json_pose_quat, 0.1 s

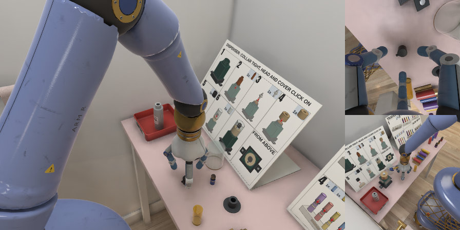R 412 213 54, 0 0 -100, 66 -75 0, 66, tips 0 -41 146, 35 20 146, -36 21 146. Base. Camera 223 -201 641, 26 72 -64, 94 -34 -1
{"arm": {"position": [0.412, 0.213, 0.054], "rotation": [0.001, -0.936, -0.352, -0.001], "gripper": 0.066, "thumb": [0.000, -0.041, 0.146], "index": [0.035, 0.020, 0.146], "middle": [-0.036, 0.021, 0.146]}, "base": [0.000, 0.000, 0.000]}

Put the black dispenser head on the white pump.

{"arm": {"position": [0.413, 0.214, 0.033], "gripper": 0.049, "thumb": [0.000, -0.030, 0.146], "index": [0.026, 0.015, 0.146], "middle": [-0.027, 0.015, 0.146]}}
